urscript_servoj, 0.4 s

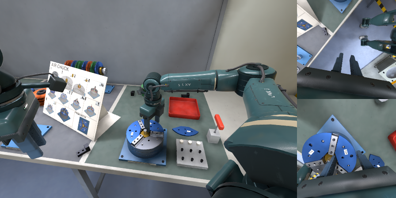R joints 88 65 -98 105 -93 81 25, 435 -329 82, -1 0 -100, 26 -97 0, 62. L joints 123 19 -106 101 -60 81 -31, 399 31 259, 0 0 -100, -96 27 0, 22. Torso joints 422. Base. Head -37 34. Camera 100 -53 518, 66 -50 -57, -60 -80 0
servoj([1.5349, 1.1429, -1.7066, 1.8325, -1.6279, 1.4188, 0.4332]) # right
rq_move(110) # right
servoj([2.1499, 0.3357, -1.8577, 1.7629, -1.0482, 1.4081, -0.5369]) # left
rq_move(204) # left
set_torso([0.422])
set_base([0.000, 0.000, 0.0000])
set_head([-0.6478, 0.6020])

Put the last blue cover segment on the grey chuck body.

servoj([1.5837, 1.1831, -1.6726, 1.8649, -1.5992, 1.4874, 0.4036]) # right
servoj([2.1505, 0.3348, -1.8574, 1.7631, -1.0479, 1.4082, -0.5358]) # left
set_base([0.000, 0.000, 0.0001])
